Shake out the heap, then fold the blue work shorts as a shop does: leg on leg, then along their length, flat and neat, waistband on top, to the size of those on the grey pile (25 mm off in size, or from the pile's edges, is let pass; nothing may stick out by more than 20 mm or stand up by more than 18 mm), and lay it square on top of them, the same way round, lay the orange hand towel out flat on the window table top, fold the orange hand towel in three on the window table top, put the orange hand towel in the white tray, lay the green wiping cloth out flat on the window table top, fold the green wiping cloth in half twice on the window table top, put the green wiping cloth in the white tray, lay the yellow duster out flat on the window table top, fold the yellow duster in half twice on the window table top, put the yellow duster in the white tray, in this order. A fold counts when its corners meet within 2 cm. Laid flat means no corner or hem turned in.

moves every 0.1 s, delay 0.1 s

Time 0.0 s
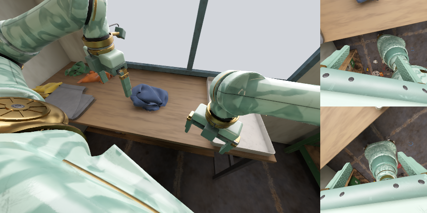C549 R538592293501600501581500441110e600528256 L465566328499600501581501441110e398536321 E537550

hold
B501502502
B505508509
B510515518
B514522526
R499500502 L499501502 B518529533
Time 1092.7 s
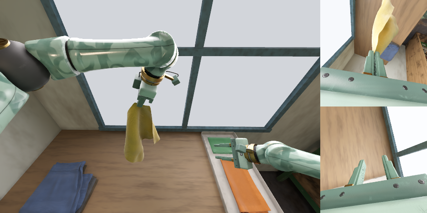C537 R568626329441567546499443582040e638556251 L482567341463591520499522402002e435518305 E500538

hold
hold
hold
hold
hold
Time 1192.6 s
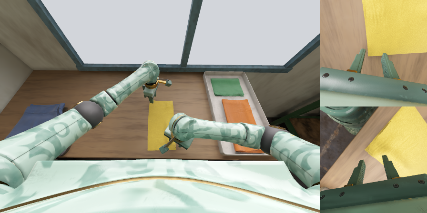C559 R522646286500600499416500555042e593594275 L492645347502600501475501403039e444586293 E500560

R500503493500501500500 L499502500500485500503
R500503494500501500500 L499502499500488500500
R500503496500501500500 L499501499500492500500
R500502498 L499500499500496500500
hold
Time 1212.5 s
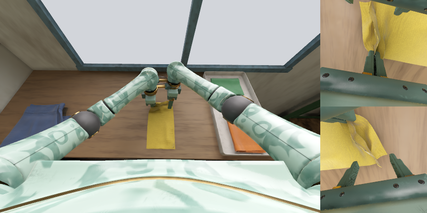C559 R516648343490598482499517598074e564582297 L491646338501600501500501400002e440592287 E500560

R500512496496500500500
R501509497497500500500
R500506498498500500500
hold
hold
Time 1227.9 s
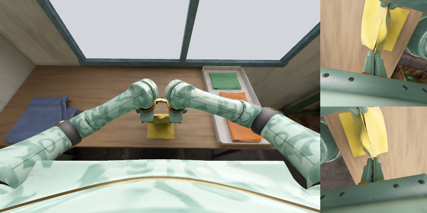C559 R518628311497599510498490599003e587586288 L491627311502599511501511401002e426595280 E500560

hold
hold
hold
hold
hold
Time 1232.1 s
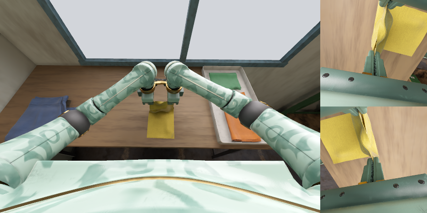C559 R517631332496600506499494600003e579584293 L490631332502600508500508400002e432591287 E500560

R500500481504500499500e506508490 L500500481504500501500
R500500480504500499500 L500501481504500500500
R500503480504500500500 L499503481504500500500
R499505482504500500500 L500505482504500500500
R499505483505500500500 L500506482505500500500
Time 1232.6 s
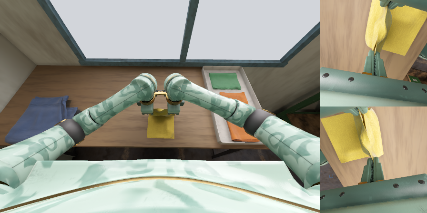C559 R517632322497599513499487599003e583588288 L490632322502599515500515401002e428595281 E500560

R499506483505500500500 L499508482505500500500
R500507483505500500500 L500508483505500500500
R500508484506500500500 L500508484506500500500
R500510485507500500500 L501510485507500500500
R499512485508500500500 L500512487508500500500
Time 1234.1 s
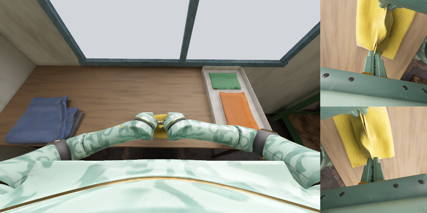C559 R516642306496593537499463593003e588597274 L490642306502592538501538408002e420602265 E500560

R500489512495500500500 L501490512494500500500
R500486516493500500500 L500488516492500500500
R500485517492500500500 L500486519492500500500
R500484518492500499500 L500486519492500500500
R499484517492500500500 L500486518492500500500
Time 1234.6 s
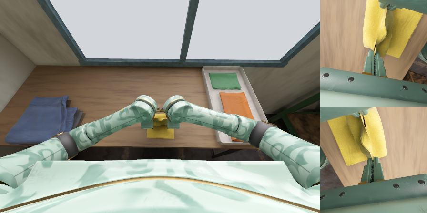C559 R516636313496597525499475597003e586594280 L490637314502596527501527404002e424600271 E500560

R499485517492500500500 L500487517493500500500
R500490519493500500500 L499491518494500500500
R500494521494500500500 L500495520494500500500
R501496522495500500500 L500497520495500500500
R502496523495500500500 L500498520495500500500
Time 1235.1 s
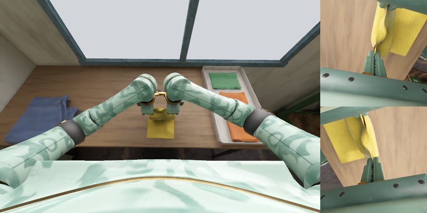C559 R516630324497599512498488599003e582588288 L490632324502599514500514401002e428595280 E500560

R501497524495500500500 L501498521495500500500
R500497523496500500500 L502498522495500500500
R500500523497500500500 L501500521496500500500
R500503522497500500500 L498504520497500500500
R500508521498500500500 L498509518498500500500
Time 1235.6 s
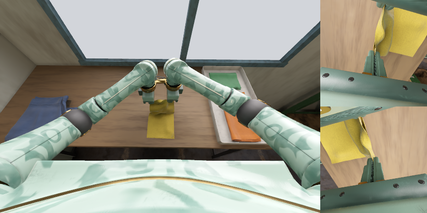C559 R516630336497600504498496600003e577583294 L490632335502600505500505400002e433590288 E500560

R500512519499500500500 L498514517
R501514518499500500500 L499516517500500500500
R501514518 L499517518500500500500
R501515518500500500500 L500517518499500500500
R500515518500501500500 L501516516
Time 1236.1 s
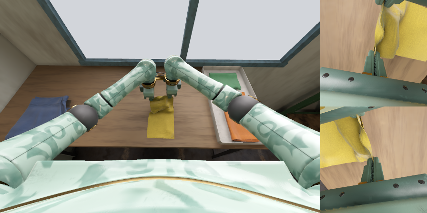C559 R516637347497600500498500600003e570582297 L489640345502600502500502400002e439588291 E500560

R500512516 L501512513
R500508511500500500500 L500508509
R500503506 L500504504500500500500
L500501501
hold
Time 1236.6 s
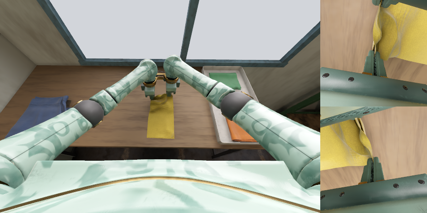C559 R516641353497600499499501600003e563580299 L490645350502600501500501400002e444585294 E500560

hold
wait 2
R500497496 L500497497
R501494493501500500500 L500494493501500500500
R501490489 L500491489502500500500
R500488486501500500500 L500488487
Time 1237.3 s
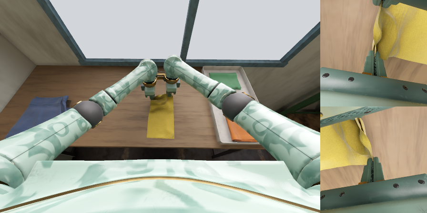C559 R516640352497600500499500600003e565580298 L490644349502600502500502400002e443586293 E500560

R500486485502500500500 L499487486501500500500
R501486484 L500487486501500500500e492508492
R501487484501500500500e511506494 L500489485502500500500
R501489483502500500500 L500492485
R500491482502500500500 L500494485502500501500
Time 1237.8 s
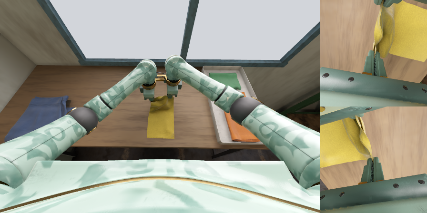C559 R516633344496600503499497600003e572583295 L490637342502600505500505400002e438590289 E500560

R500493482502500500500 L500495486502500501500
R500494482502500499500 L500496485502500500500
R500495481502500499500 L500496483503500500500
R500496481503500500500 L499496483503500500500
R501498481503500500500 L499498483503500500500
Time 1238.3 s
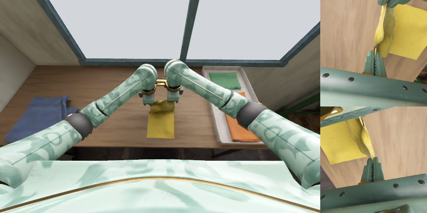C559 R516630334497600508499492600003e578585292 L490635334502599510500510401002e433593285 E500560

R501500482504500500500 L500500484504500500500
R500503482505500500500 L500503485505500500500
R499504482505500500500 L499504485505500500500
R499505483505500500500 L498505484505500501500
R499505483505500500500 L499505485505500501500
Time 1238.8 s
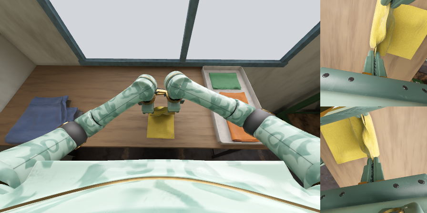C559 R516630324496599517499483599003e583589288 L490635325502598518501518402002e429597279 E500560

R499506482506500500500 L500505486506500500500
R500508483506500499500 L500507486506500500500
R500510484507500499500 L499508486507500500500
R500512485507500500500 L499509486507500500500
R500513486507500500500 L498509488507500500500
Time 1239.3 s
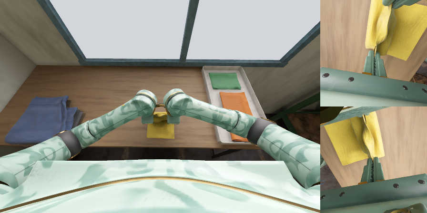C559 R516634316497596528499472596003e585593281 L490639318502596529500529404002e425600272 E500560

R500513486508500500500 L499509489508500500500
R500512486508500500500 L499509490508500500500
R500509488506500500500 L500507492506500500500
R501506491504500500500 L500506494504500500500
R501503495
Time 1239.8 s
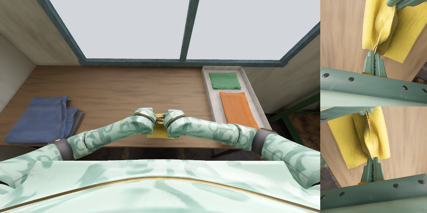C559 R516641309497592540499460592003e588597274 L489643312502591542501542409002e421602266 E500560

hold
hold
hold
B496500500
B488500500
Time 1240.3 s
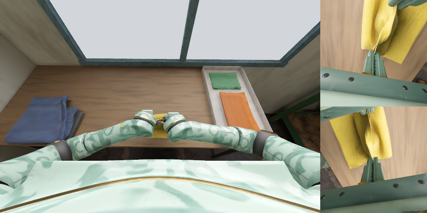C559 R516642307496591542499458591003e588598273 L489644311502590543501543410002e420602265 E500560

B482500500
B484500500
hold
hold
hold
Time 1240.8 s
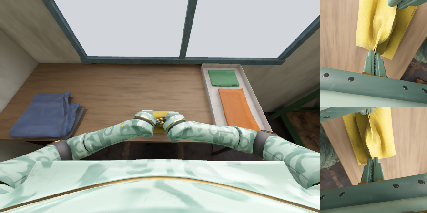C559 R516641308496591542499458591003e588598274 L489644312502590543501543410002e420602266 E500560

hold
hold
hold
hold
hold
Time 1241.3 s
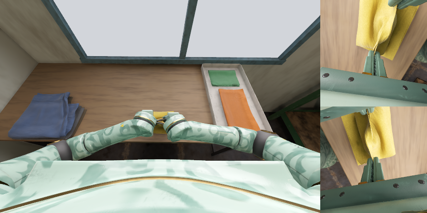C559 R516642307496591542499458591003e588598273 L489644311502590543501543410002e420602265 E500560

hold
R500501498502500500500 L500500498502500500500
R500502497504500500500 L501501497504500500500
R500504495507500500500 L501501495507500500500
R500505493509500500500 L500501493509500500500
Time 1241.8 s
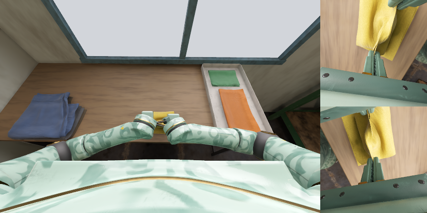C559 R516642307496589545499455589003e588598272 L489644311502588547501547412002e420602264 E500560

R500506492510500500500 L500501492510500500500
R500506492510500500500 L500501492510500500500
R500506494509500500500 L499502493509499500500
R500507495507500500500 L500504494507500500500
R500508495505500500500 L500506495506500501500
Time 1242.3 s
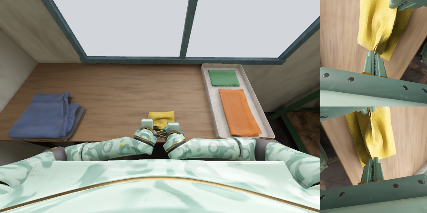C559 R516646303496580560499440580003e589600268 L489645307502579561501561421002e418603260 E500560

R500509495504500500500 L499508496504500500500
R500507496503500500500 L499508497502500500500
R499505497 L499506499501500500500
L500503500501500500500
R500501499
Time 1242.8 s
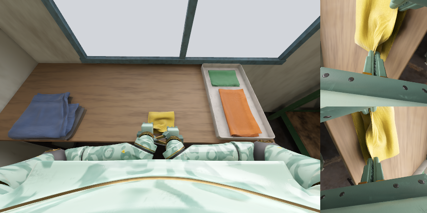C559 R516650301496577564499436577003e589601266 L489649306502576565501565424002e417604258 E500560

hold
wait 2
R500501500 L500500497499500500500
R500502499499500500500 L500501495
R500503498498500500500 L500501493498501499500
R500504498498500500500 L500501491497501499507
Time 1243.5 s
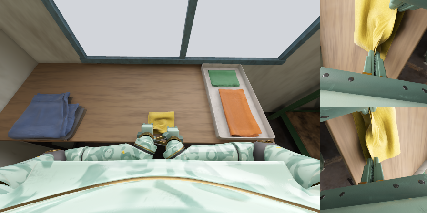C559 R516650301496577563499437577003e589601266 L489649305502576565501565424002e417604258 E500560

R500503499498500500500 L500500492496501499500
L500499495496501499509
R500501500 L500499497496501498500
L499498498496501498506
L500498497496501499500
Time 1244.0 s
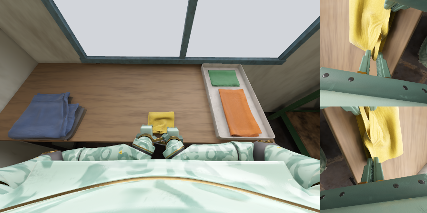C559 R516652301496579561499439579003e589601266 L489649302505580560501560420015e416604257 E500560

L500497497496501499503e498498504
L500495496494501498500
R500500500 L499493495492501498500
L499492494492501498500
L499491494492501498505
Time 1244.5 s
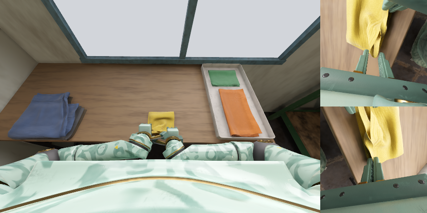C559 R516652301496579561499439579003e589601266 L489647300508586551501551414024e414602258 E500560

L499490495491501498500
L499490495491501497500
L499492495493501498500
L500494496495501499500
hold
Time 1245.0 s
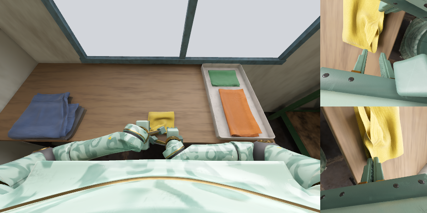C559 R516652301496579561499439579003e589601266 L488642297513592537501538407029e412601259 E500560

hold
hold
L497500502499500497506
L493500504497501495500
L487501506495502492500
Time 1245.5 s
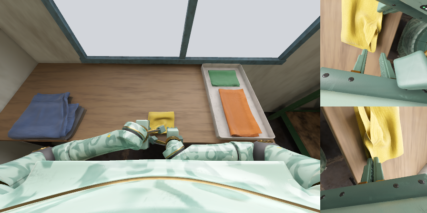C559 R516652301496579561499439579003e588601266 L488642296515592535501535406035e411601259 E500560

L483501507494503489504
L481500507493503487500
L481499507493504486504
L482499507493504486500
L483499508493503487500
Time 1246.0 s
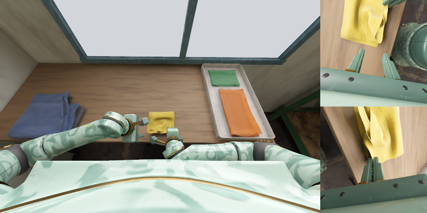C559 R516652301496579561499439579003e589601266 L480642300535591523502524403043e395590259 E500560

L486499507494502490500
L490499504496502493500
L495499502498501496500
L498500501500500499505
L500500500500500500500
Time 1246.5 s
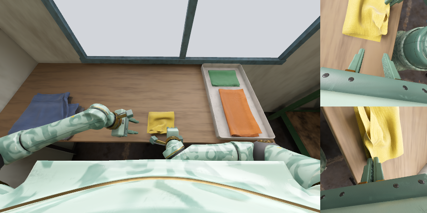C559 R516652301496579561499439579003e589601266 L474642303550586514501515401043e386582258 E500560

L500500499500500500497
hold
hold
hold
L504500499500500503500
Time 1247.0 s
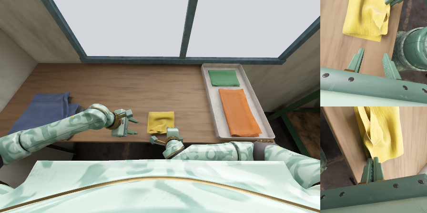C559 R516652301496579561499439579003e589601266 L473642303550585514501515401045e386582258 E500560

L508500497500499506500
L514499496500499509500
L517499496500498512500
L519498496500498514500
L519498496500498515500
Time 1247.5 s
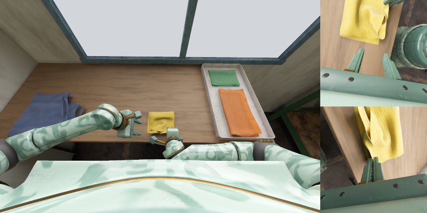C559 R516652301496579561499439579003e589601266 L479642301539591515501515401045e393587262 E500560

L519498497500498515500
L517498497500498514500
L514498497500498512500
L510499498500499508500
L505499499500500504500
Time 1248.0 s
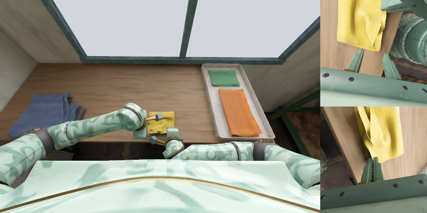C559 R516652301496579561499439579003e588601266 L488641300514598515501516401045e410594273 E500560

hold
hold
hold
hold
R500501500
hold
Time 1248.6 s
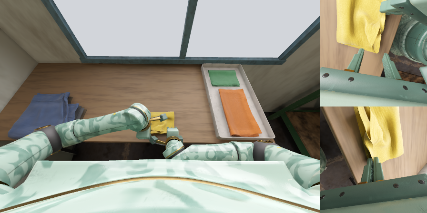C559 R516652301496579561499439579003e589601266 L489641299511598515500516401045e413594275 E500560

R500501499
R499501499
R499502500
R500502500
R500502500
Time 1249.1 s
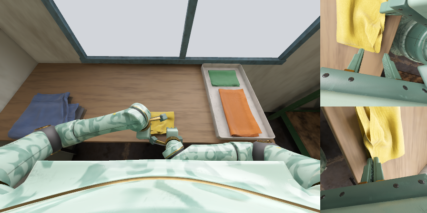C559 R516653301496579561499439579003e588601266 L489641299511598515500515401045e413594275 E500560

R500503500
R500503500
hold
R500500500
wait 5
L500501498502500500500
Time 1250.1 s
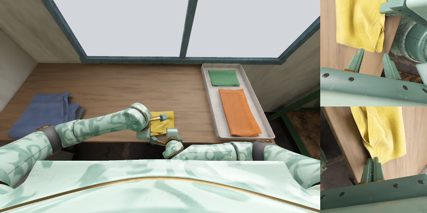C559 R516654301496579561499439579003e588601266 L489641299511598515500515401045e413594275 E500560

L500502495504500500500
L500504492506500501500
L501505492509500501500
L501506493509500501500
L500507494508499501500
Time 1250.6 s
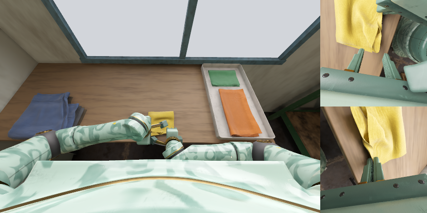C559 R516654301496579561499439579003e588601266 L489643297510596526500526403045e413596272 E500560

L501508498506500501500
L502509502504500501500
L502510505503500501500
L502510504
L501508503502500500500
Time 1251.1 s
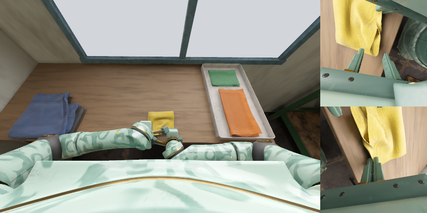C559 R516654301496579561499439579003e588601266 L490648297508594534500534406045e414598269 E500560

L500506503
L500503502
hold
hold
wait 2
L500500500501500500496
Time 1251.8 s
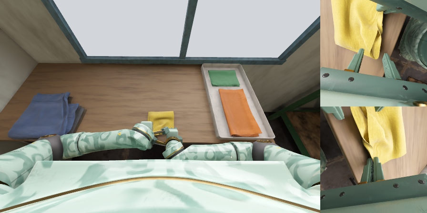C559 R516654301496579561499439579003e588601266 L490650298508593536500536407045e415598269 E500560

L500500500503500500487
L500501501504500500500
L501502502505500500491
L500502502506500500500
L500501502506500500490
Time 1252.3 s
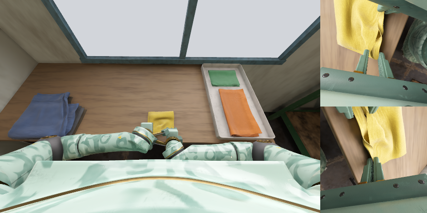C559 R516654301496579561499439579003e588601266 L490651299508591542500542409023e415599268 E500560

L500502503506500500500
L500502504506500500493
L500501503505500500493
L500501502503500500506
hold
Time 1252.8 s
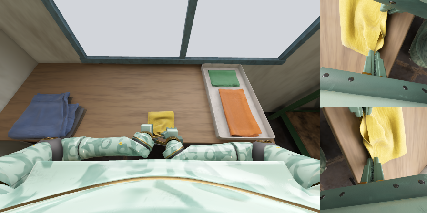C559 R516654301496579561499439579003e588601266 L490652300507586550500551414003e414599267 E500560

hold
L500500500501500500497
hold
L500499501500500500504
hold
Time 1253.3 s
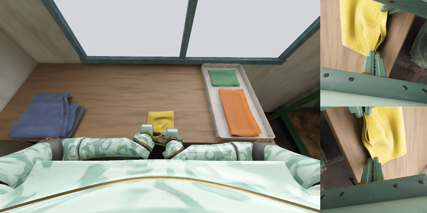C559 R516654301496579561499439579003e588601266 L490652301508585552500552414002e414599266 E500560

L500499501500500500495
L500500500
hold
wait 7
L500500501501499500500
L499500502503499500500
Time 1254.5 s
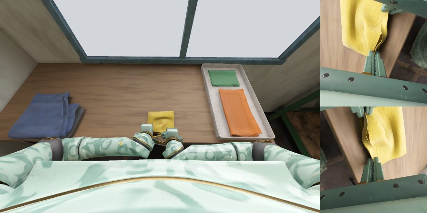C559 R516654301496579561499439579003e588601266 L490652301508585551500552414002e414599267 E500560

L497500503505500501500
L495500503506500501500
L494500504507500500500
L495500504508500500500
L495500504508500500500
